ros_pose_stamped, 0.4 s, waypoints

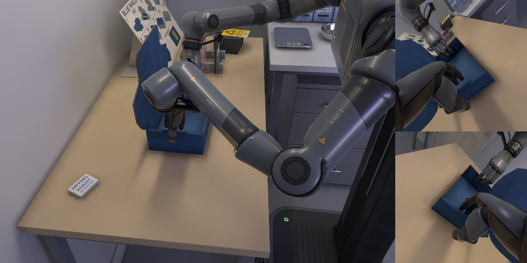R 547 -134 61, 10 -9 -99, 0 100 -9, 50, tips 16 18 124, 27 87 125, 6 82 125, -16 80 121. L 548 124 78, 8 7 -99, -1 100 7, 53, tips 16 -13 123, 27 -84 125, 6 -82 125, -16 -81 121. Base. Camera 340 866 699, 15 -76 -63, -99 -17 -3
right_pose: {position: {x: 0.5467, y: -0.1336, z: 0.0607}, orientation: {x: -0.004, y: 0.998, z: -0.046, w: 0.050}}
right_gripper: {position: 0.0500}
right_thumb: {thumb_x: 0.0161, thumb_y: 0.0177, thumb_z: 0.1235}
right_index: {index_x: 0.0272, index_y: 0.0866, index_z: 0.1247}
right_middle: {middle_x: 0.0056, middle_y: 0.0818, middle_z: 0.1246}
right_ring: {ring_x: -0.0156, ring_y: 0.0803, ring_z: 0.1210}
left_pose: {position: {x: 0.5476, y: 0.1241, z: 0.0776}, orientation: {x: -0.005, y: 0.999, z: 0.035, w: 0.040}}
left_gripper: {position: 0.0535}
left_thumb: {thumb_x: 0.0165, thumb_y: -0.0132, thumb_z: 0.1233}
left_index: {index_x: 0.0270, index_y: -0.0843, index_z: 0.1247}
left_middle: {middle_x: 0.0056, middle_y: -0.0821, middle_z: 0.1247}
left_ring: {ring_x: -0.0156, ring_y: -0.0809, ring_z: 0.1215}
base: {forward: 0.0000, left: 0.0000, turn_left: 0.000}

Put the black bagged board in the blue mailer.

right_pose: {position: {x: 0.5402, y: -0.1517, z: 0.1313}, orientation: {x: 0.175, y: 0.983, z: 0.034, w: 0.048}}
right_gripper: {position: 0.0474}
right_thumb: {thumb_x: 0.0172, thumb_y: 0.0155, thumb_z: 0.1235}
right_index: {index_x: 0.0268, index_y: 0.0779, index_z: 0.1246}
right_middle: {middle_x: 0.0056, middle_y: 0.0793, middle_z: 0.1245}
right_ring: {ring_x: -0.0152, ring_y: 0.0792, ring_z: 0.1210}
left_pose: {position: {x: 0.5405, y: 0.1486, z: 0.1389}, orientation: {x: -0.216, y: 0.975, z: -0.044, w: 0.044}}
left_gripper: {position: 0.0687}
left_thumb: {thumb_x: 0.0165, thumb_y: -0.0042, thumb_z: 0.1233}
left_index: {index_x: 0.0270, index_y: -0.0892, index_z: 0.1247}
left_middle: {middle_x: 0.0056, middle_y: -0.0896, middle_z: 0.1246}
left_ring: {ring_x: -0.0161, ring_y: -0.0887, ring_z: 0.1211}
